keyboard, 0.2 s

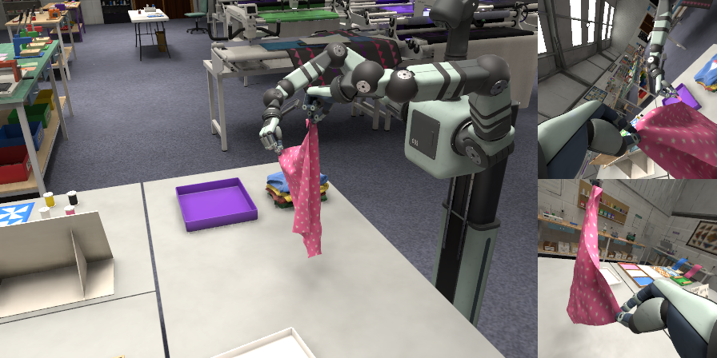R 19 554 1336, 35 85 -40, -57 -15 -81, 0, tips 13 35 104, 14 43 105, 5 38 52, -8 36 46. L 98 366 1095, -34 92 20, 59 37 -71, 0, tips 14 -33 104, 15 -44 104, 6 -38 53, -8 -36 47. Base. Camera 893, -1 44 90, 100 3 0

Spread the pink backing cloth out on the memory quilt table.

R> a14 r12 w10 i2 e2 j6 L> a10 f10 s7 k1 q5 j1
